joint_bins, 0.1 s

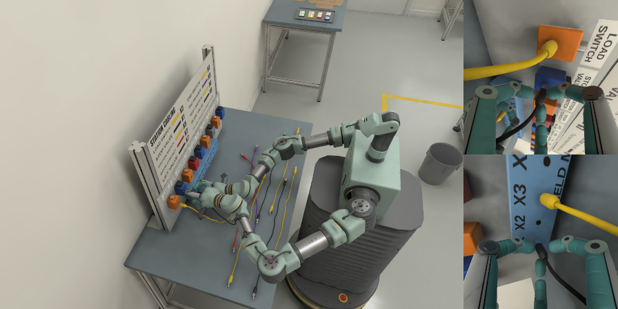R joints 72 -10 -93 58 23 -72 -46, 722 151 55, 93 12 -36, -37 37 -85, 26, tips 0 -19 132, 20 11 132, -19 11 132. L joints 76 48 -82 101 26 -48 -56, 720 223 168, 94 -21 -27, 34 57 75, 25, tips 0 19 132, 19 -11 132, -19 -10 132. Torso joints 279. Base. Camera 265 911 1299, 23 -62 -75, -95 -31 -3

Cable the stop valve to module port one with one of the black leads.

128 127 128 126 128 129 128 29 128 127 128 128 128 128 128 128 128 128 128 128 127 128 129 128 28 128 129 128 128 128 128 128 128 128 128 128 128 128
